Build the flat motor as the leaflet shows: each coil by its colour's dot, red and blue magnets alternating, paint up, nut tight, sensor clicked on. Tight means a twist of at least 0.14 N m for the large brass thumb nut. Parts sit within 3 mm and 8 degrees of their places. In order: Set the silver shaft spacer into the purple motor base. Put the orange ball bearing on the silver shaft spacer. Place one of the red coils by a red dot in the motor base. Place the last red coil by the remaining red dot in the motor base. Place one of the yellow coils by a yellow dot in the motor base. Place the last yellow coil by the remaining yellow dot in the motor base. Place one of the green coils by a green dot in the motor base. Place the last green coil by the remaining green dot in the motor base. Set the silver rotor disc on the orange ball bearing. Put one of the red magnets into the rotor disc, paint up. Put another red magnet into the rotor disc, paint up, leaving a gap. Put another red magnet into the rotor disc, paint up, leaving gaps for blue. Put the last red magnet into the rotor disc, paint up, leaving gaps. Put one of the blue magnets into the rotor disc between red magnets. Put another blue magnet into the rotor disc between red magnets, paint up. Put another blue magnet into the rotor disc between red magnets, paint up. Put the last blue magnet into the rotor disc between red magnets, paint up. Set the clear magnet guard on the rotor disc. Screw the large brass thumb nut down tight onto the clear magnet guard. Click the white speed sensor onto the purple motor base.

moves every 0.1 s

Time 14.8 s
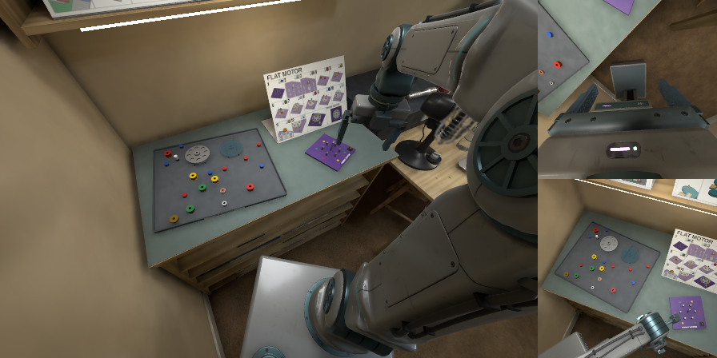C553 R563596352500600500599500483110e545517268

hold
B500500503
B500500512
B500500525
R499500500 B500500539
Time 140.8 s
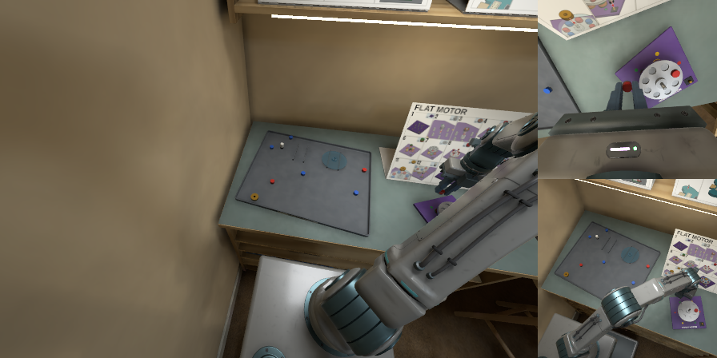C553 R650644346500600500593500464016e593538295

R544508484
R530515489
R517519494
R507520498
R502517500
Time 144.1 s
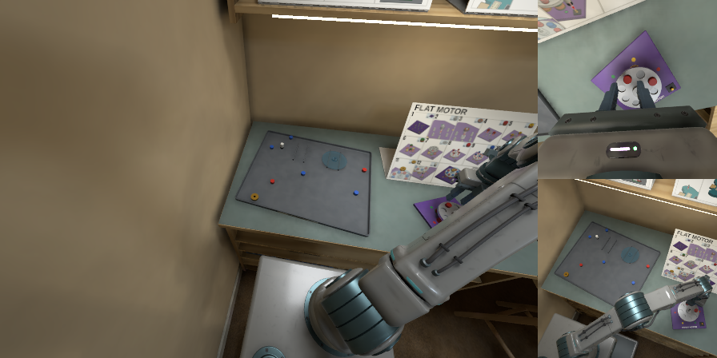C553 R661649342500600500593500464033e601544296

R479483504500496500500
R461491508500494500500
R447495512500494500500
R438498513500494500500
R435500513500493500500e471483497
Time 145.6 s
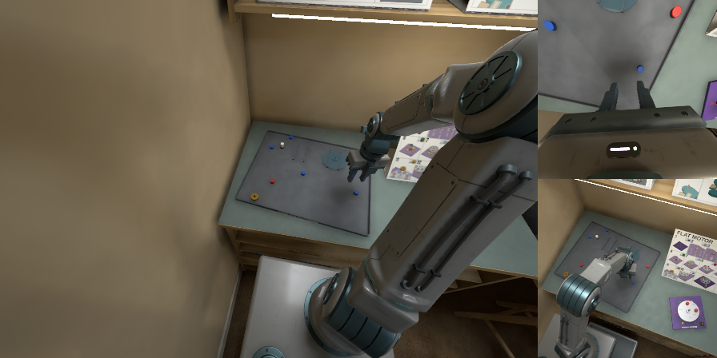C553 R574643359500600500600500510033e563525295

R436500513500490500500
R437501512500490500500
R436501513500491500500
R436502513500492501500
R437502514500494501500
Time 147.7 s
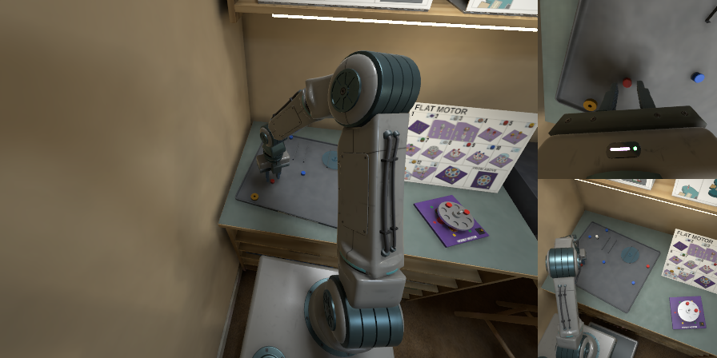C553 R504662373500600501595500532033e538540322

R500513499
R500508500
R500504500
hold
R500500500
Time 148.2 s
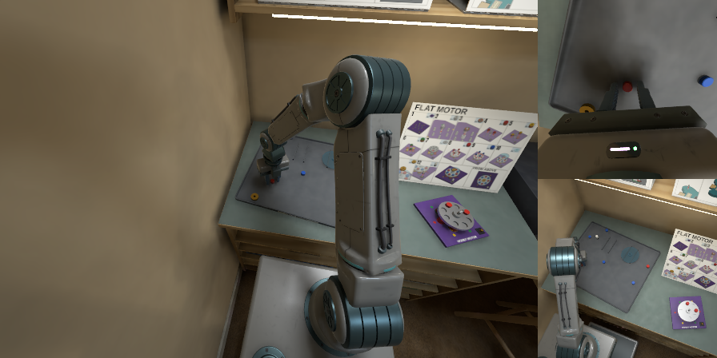C553 R504667373500600500595500532033e537542324

R500499500500500500478
hold
R500500500
hold
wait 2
R500492500
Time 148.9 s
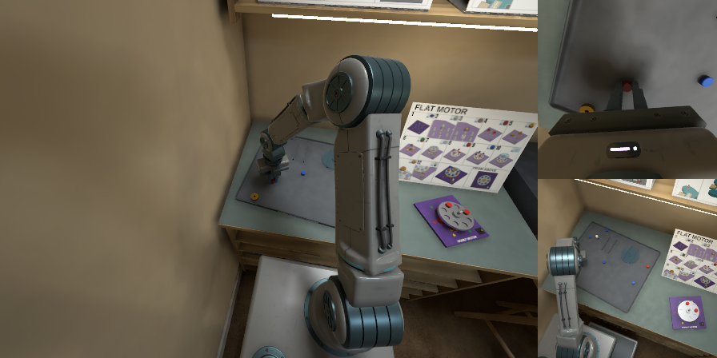C553 R504666373500600500595500532016e537542324

R501483500
R503474499
R505471498
R509474497
R512480498
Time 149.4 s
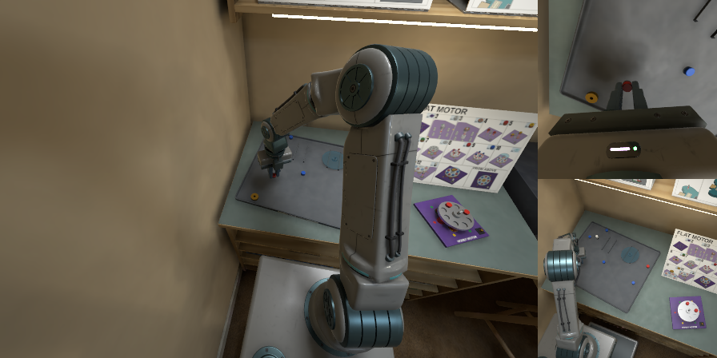C553 R505656372500600501595500532016e540535317

R509489499
hold
hold
hold
R510498497500502500500
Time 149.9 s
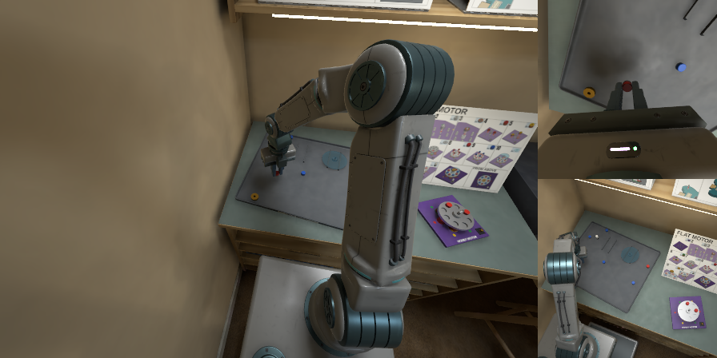C553 R508652372500600500595500532016e541534315

R522495493500504500500
R540490488500507500500
R554487484500511500500
R563487482500515500500
R565488482499518500500
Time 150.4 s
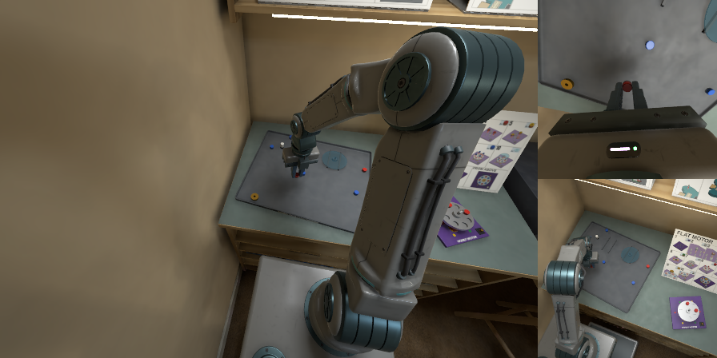C553 R529647366500600501599500517016e549527305

R564490482499520500500
R563492481500521499500
R562495480500522499500
R562497480499524500500
R562499482499525500500
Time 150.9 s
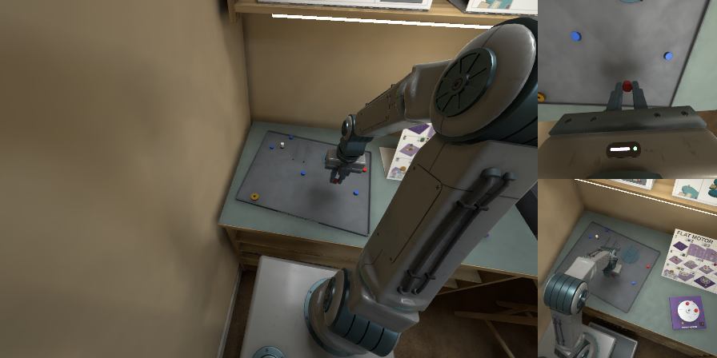C553 R562644356500600500598500478016e556523293

R563500483500524499500
R563501483500524499500
R564502483500524500500
R563501482500523500500e523504498
R563499481500521499500
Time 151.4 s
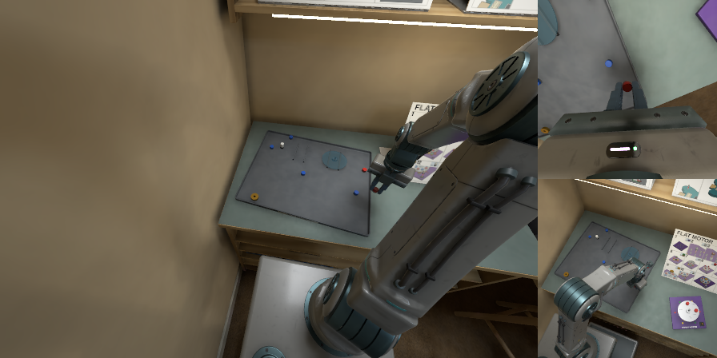C553 R592644348500600500582500443016e565524291

R562498481500520499500
R562499483500518500500
R563499483500515500500
R564499482500512499500
R563500482500508499500
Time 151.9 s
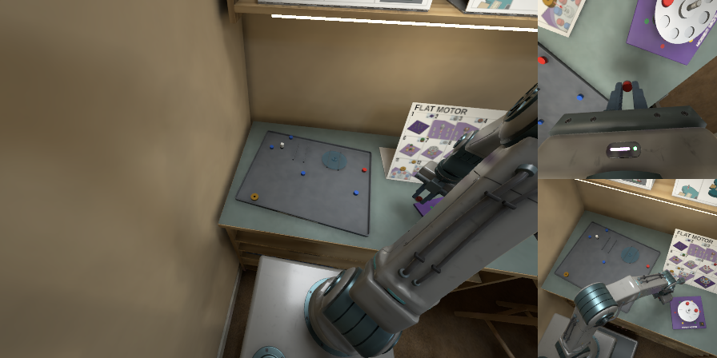C553 R624644339500600500560500420016e578528291

R560502484
R554505485
R545508487
R529514491
R516520494
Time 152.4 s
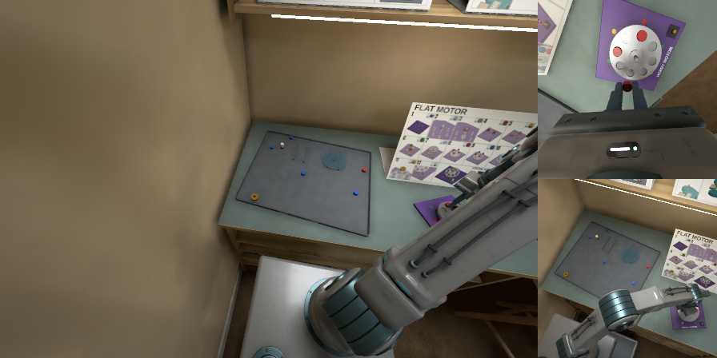C553 R652647331500600500556500417016e592536293

R506520498
R501518500
R498513500
R498509500
R500505500
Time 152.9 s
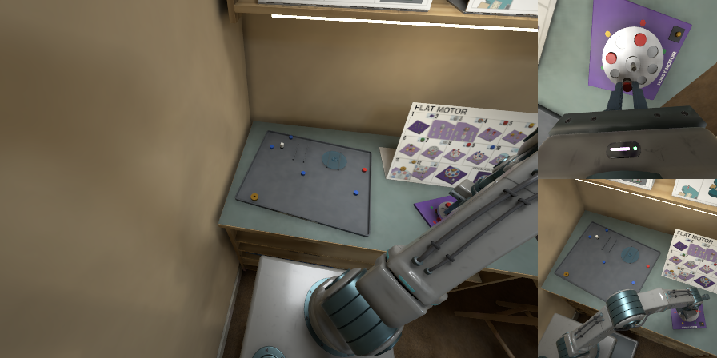C553 R654655330501600500556500417016e596540295

R500503500
R500501500
hold
R500500500
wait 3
R499502500
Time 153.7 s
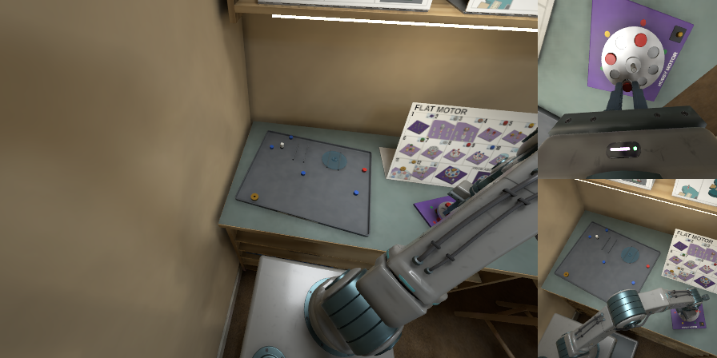C553 R654656330501600500556500417016e597540295

R499503500
R499505500
R500505500
R500505500
R500504500
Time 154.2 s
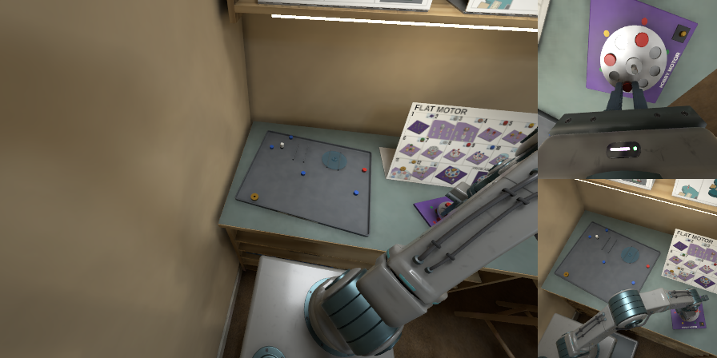C553 R654659330500600500556500417016e597541296

hold
hold
hold
R500500500500500500515
R500500500500500500513
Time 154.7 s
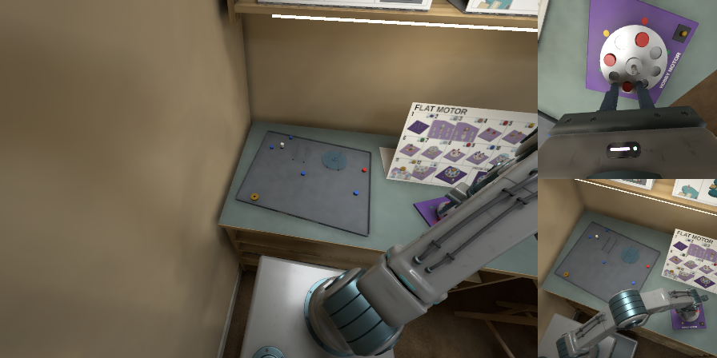C553 R654659330501600500556500417032e598541296

hold
hold
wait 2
R500490499
R500479499500500500504
R501470499500501500500
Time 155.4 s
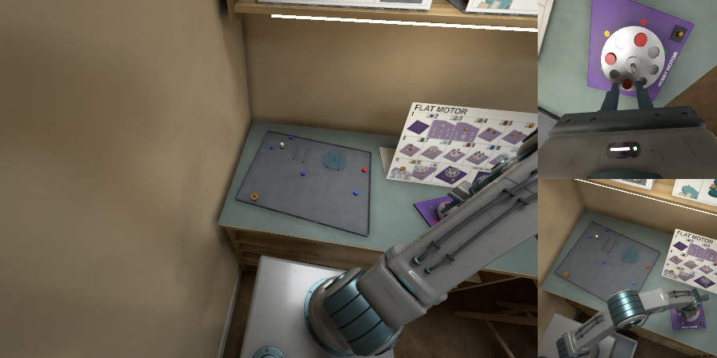C553 R654655330501600500556500417034e596540295

R500469500500502500500
R493475503500507500500
R481483507500513500500
R463490516500518500500
R449495524500521501500
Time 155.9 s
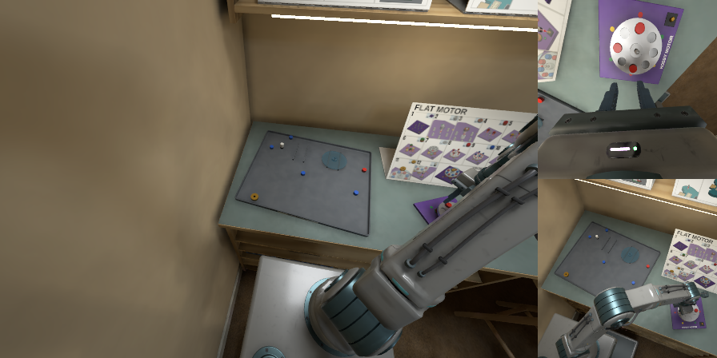C553 R646644333501600500541500409033e586533294

R444498532500524501500e471490510
R447499539499527500500e474495514
R454500546499525500500e477500520
R459501551500522500500
R464503555500518500500
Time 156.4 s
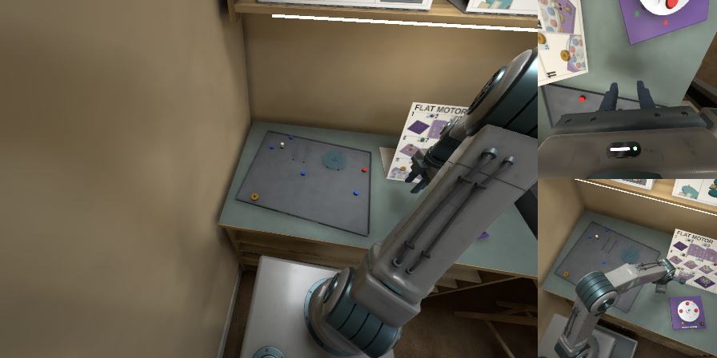C553 R621643354501600499499499400033e573531302

R467505557500515501500
R469509557501511501500
R472514554501508500500
R477520548
R482526539500502500500
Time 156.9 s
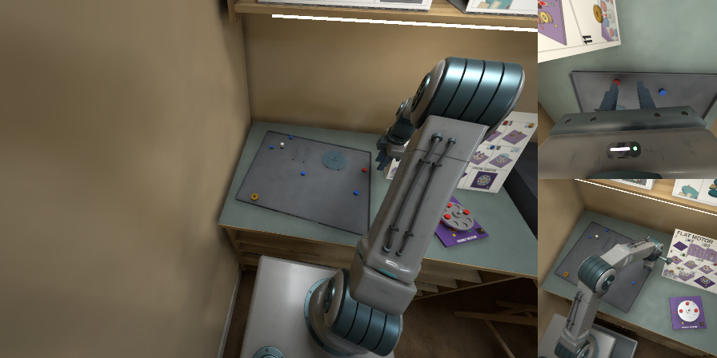C553 R605649382500600499481500402033e568541319

R489527524
R495525511
R498519503
R499513500
R500508499
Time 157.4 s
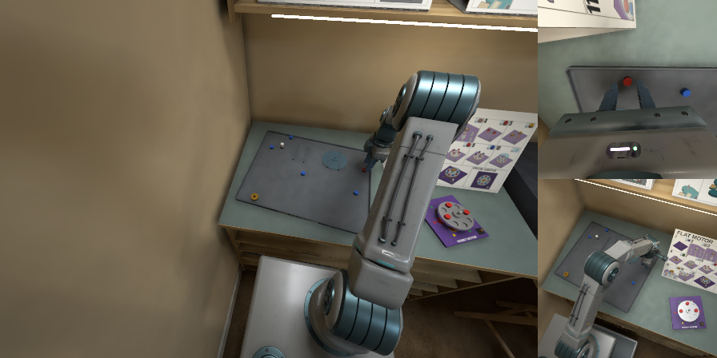C553 R602660389500600499480499402033e568548327

R500504500
R500502500
hold
hold
hold
R500506500
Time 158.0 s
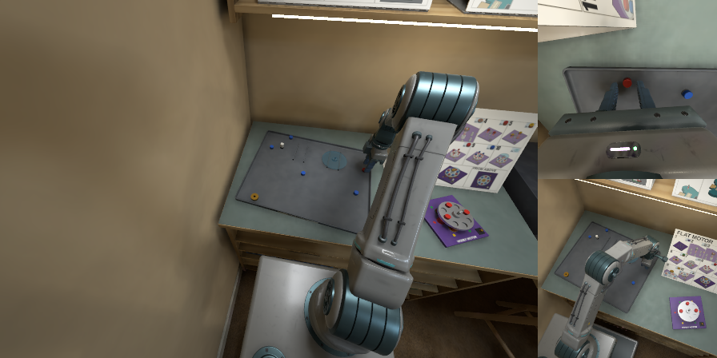C553 R602662388500600500480500402033e568549327

R499512501
R499513501
R500509501
hold
hold
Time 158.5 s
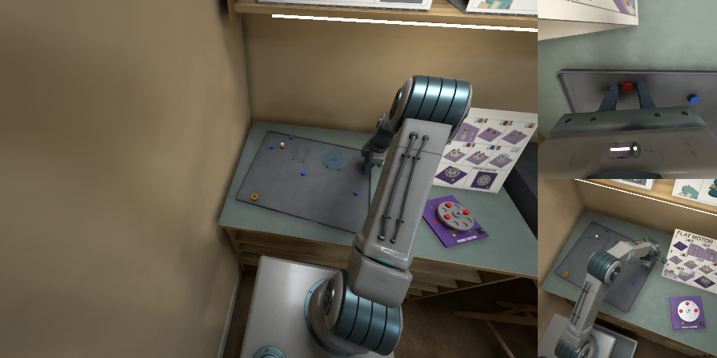C553 R601667389500600499480499402033e569551329

R500500500500500500478
hold
hold
hold
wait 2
R500492500
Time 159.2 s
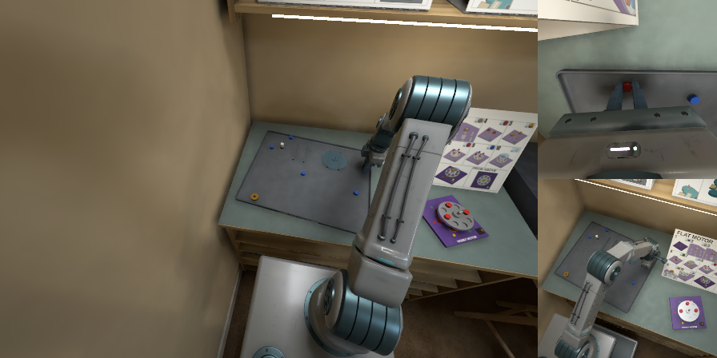C553 R601666389500600499480499402016e569551329

R501483500
R502475498
R505472496
R508474493
R510479491
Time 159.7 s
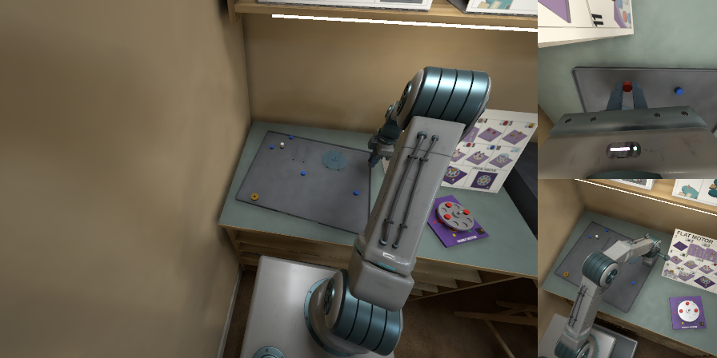C553 R604654387500600500480500402016e568546325

R507489493
R503496497
hold
hold
R507497492500501500500
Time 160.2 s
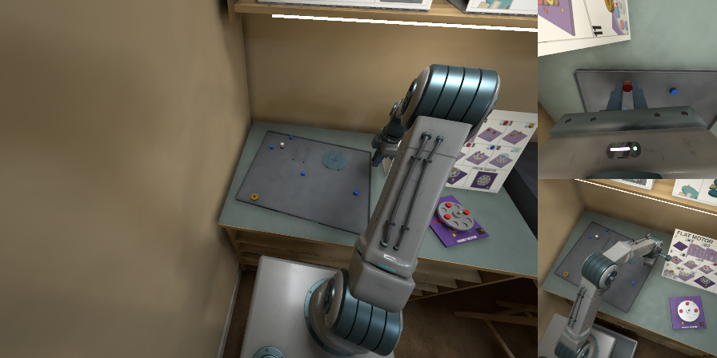C553 R605652385500600499480499402016e568544323

R515494483500503500500
R528489468500506500500
R536486457500510500500
R542485450500514500500
R543488449500516500500
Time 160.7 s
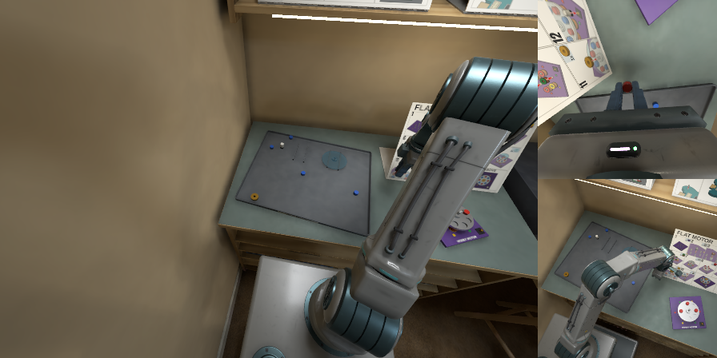C553 R622646366500600500464500407016e573538314

R545491450500517500500
R546493452500518500500
R547496452500517500500e520499483
R547499453499516500500e523502485
R549500455499512500500
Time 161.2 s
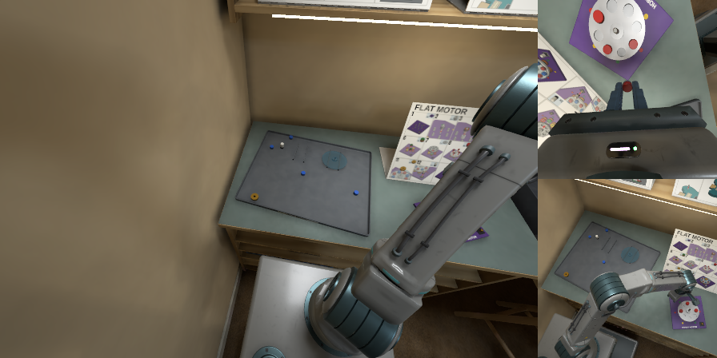C553 R646644341500600499438499421016e582536304

R549500457500508500500
R544503461500504499500
R537507466500502499500
R525514477
R514521486
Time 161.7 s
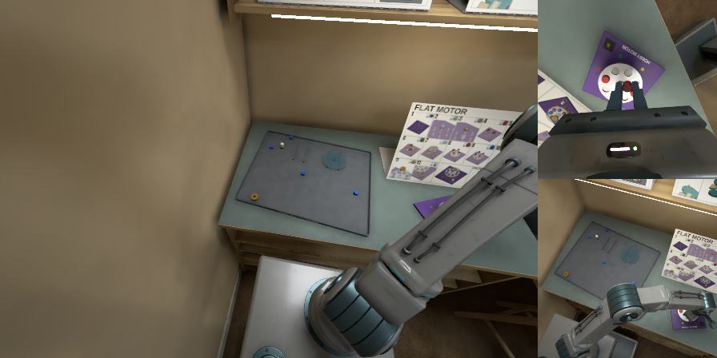C553 R665648325500600500434500425016e594541300

R506521494
R501517498
R499512499
R499509500
R500506500
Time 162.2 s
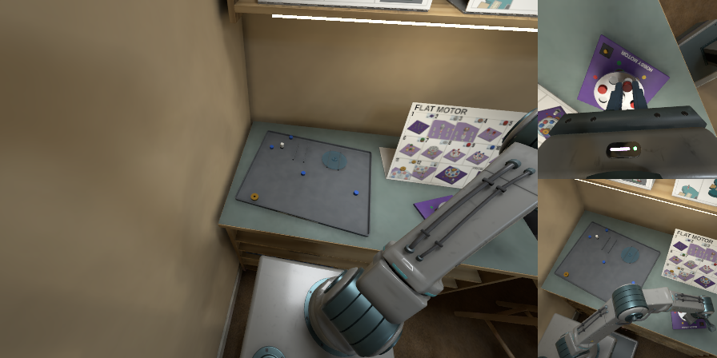C553 R666655324500600500434500425016e598545301

R499504500
R499502500
hold
hold
R500502500
R499503499
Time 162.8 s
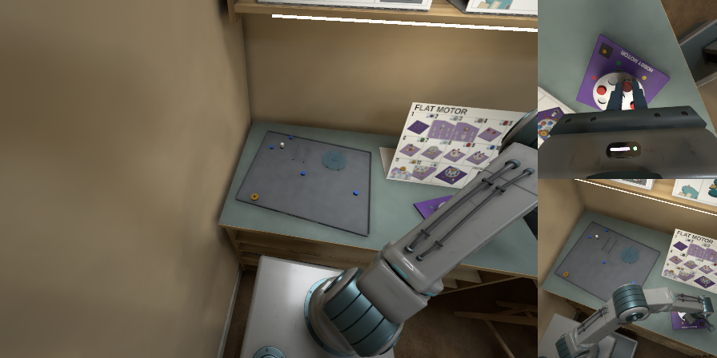C553 R665656324500600500434500425016e598545301

R498505499
R499505500
R500505500
R500504500
hold
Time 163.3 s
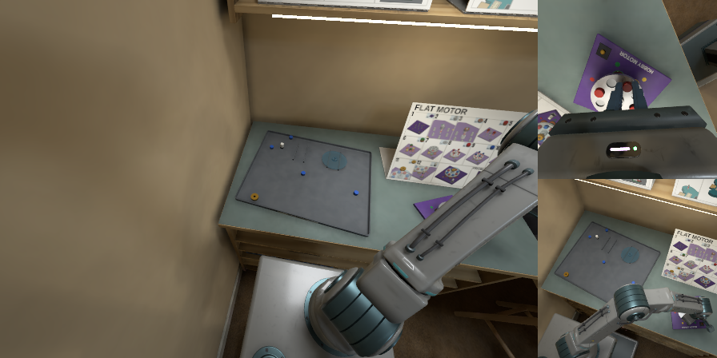C553 R665659324500600500434500425016e599546301

hold
hold
R500501500500500500515
R500500500500500500512
R500500500
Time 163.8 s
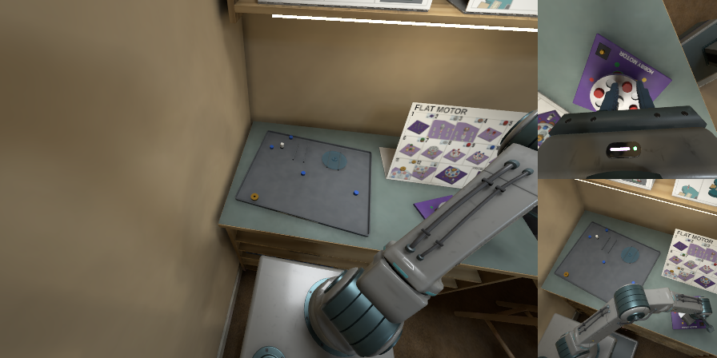C553 R665659324500600500434500425030e599546302

hold
hold
hold
R500489500
R501477500500500500505
R501468500
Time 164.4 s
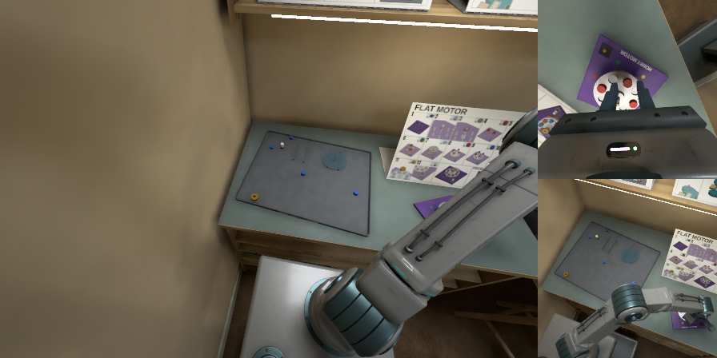C553 R665653324501600500434500425033e597544301

R499468500500498500500
R488475505500494500500
R475484511500490500500
R457492519500487501500
R446496525500485501500
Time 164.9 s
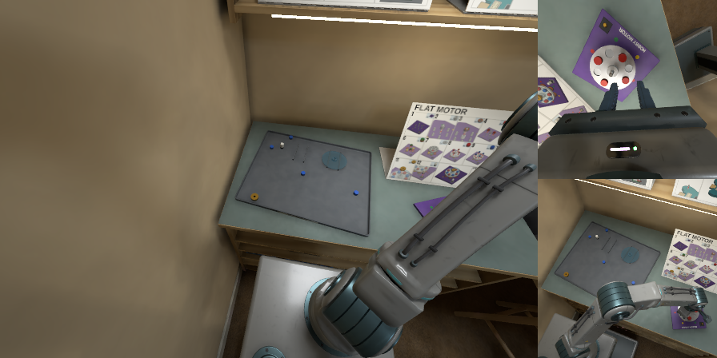C553 R653644329500600500446500416033e588536298

R439498529500483500500
R437498530500481500500
R438499529499479500500
R438500529499479500500
R439501529500481500500
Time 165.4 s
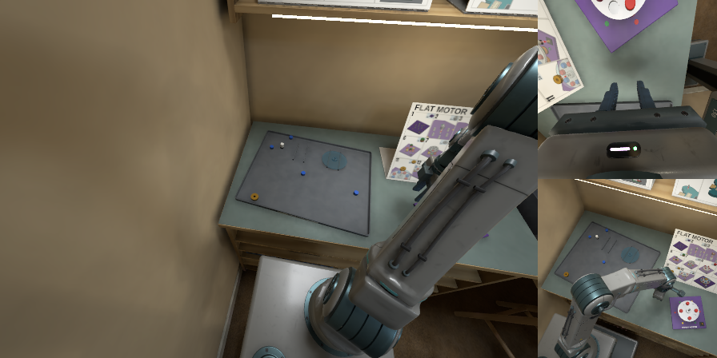C553 R620643344501600499479500402033e572529298

R438502527500484501500
R439506527500487501500
R440512527500489501500
R447521524500493500500e489505514
R458527520
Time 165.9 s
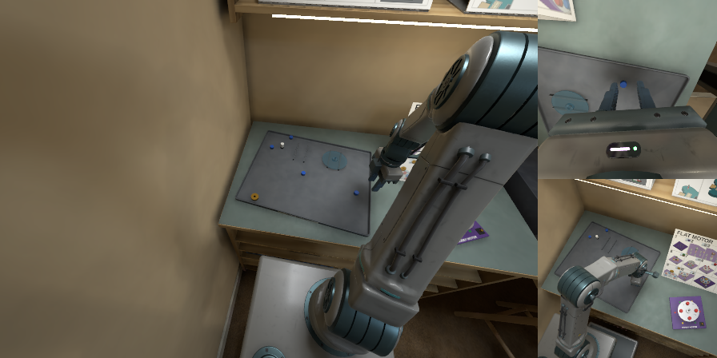C553 R591649357501600499498499400033e562528301

R474530513
R486528507
R495521502
R499514500
R501508500
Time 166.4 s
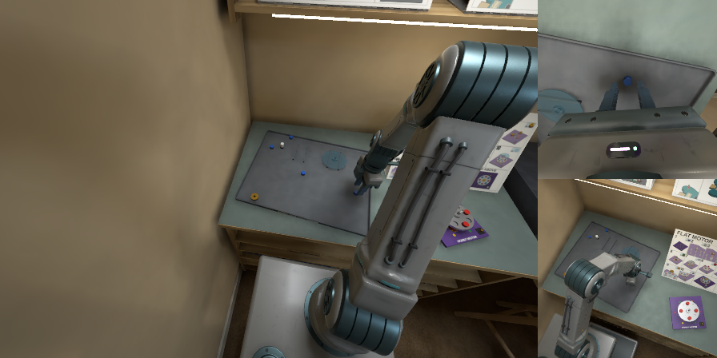C553 R585660360501600499498500400033e562533310

R501505500
R500502500
hold
hold
hold
R500506500
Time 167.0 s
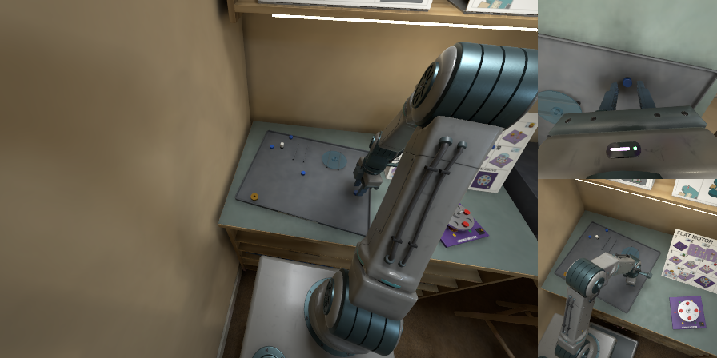C553 R585662360501600500498500400033e562533311

R499512499
R499513500
R500508500
R500504501
hold
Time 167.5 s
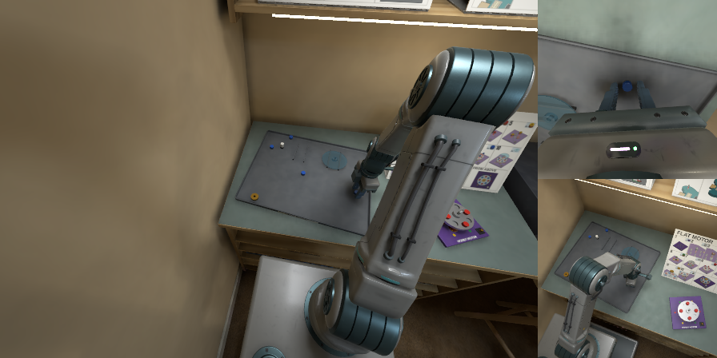C553 R585666360501600500498500400033e563535314

R500500500
R500499500500500500478
hold
hold
hold
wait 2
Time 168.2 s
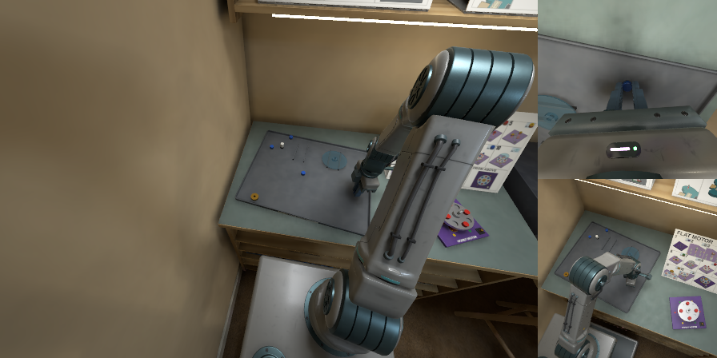C553 R585666360501600500498500400016e563535314

R500492500
R501483500
R503474499
R505471499
R508474497
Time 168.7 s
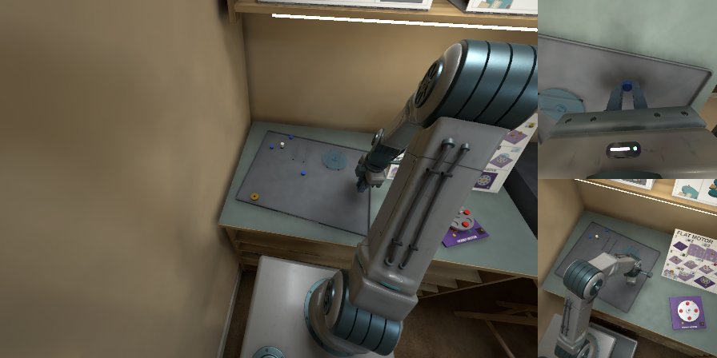C553 R586657360501600500498500400016e561531308

R511480496
R508489496
R504496499
R500500500
hold
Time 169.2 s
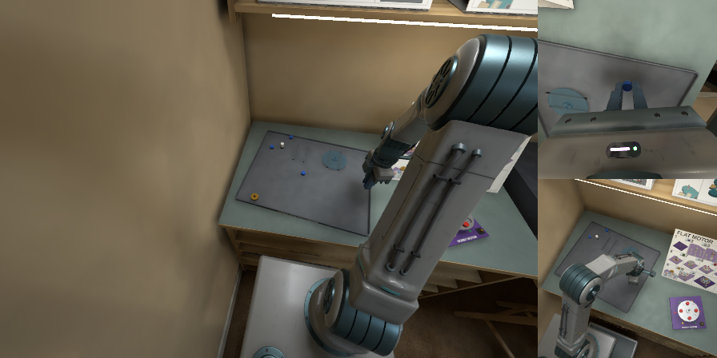C553 R589651358501600500498500400016e561529304

R501499500
R509497498500501500500
R521494495500503500500
R538490491500507500500
R551487488500511500500
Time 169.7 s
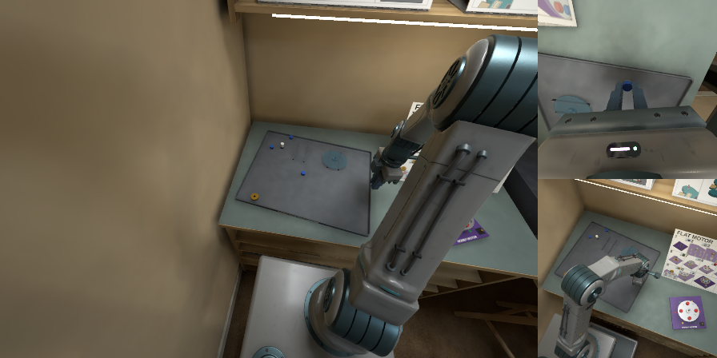C553 R598649357501600500493500400016e564529303

R559488486500515500500
R562491485500518500500
R564493485500519500500
R564494485500519500500
R564496486500517500500
